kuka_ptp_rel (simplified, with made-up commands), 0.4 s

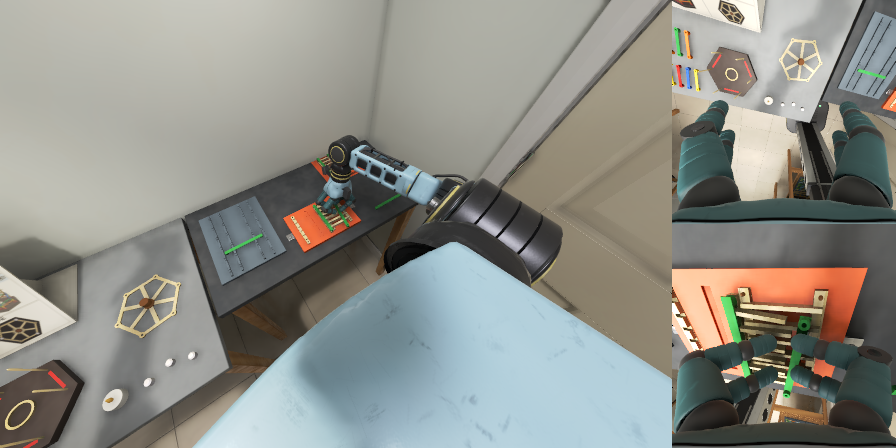R joints 6 50 -9 91 63 -90 110, 417 -379 823, -3 22 -97, -24 -95 -21, 11, tips 19 -14 109, 19 14 109, -19 14 109, -19 -14 109. L joints 97 40 -70 76 -90 115 -53, 533 249 1180, 0 0 -100, 0 -100 0, 112, tips 19 66 131, 19 -66 131, -19 -66 131, -19 66 131. Torso joints 744. Base. Head -47 57. Camera 102 -52 1432, 38 -40 -84, -73 -69 0

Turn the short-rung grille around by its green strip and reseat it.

R: PTP_REL {A1 0.25, A2 -0.28, A3 -0.31, A4 0.13, A5 -0.25, A6 -0.05, A7 0.35}
R: GRIP(11.7)
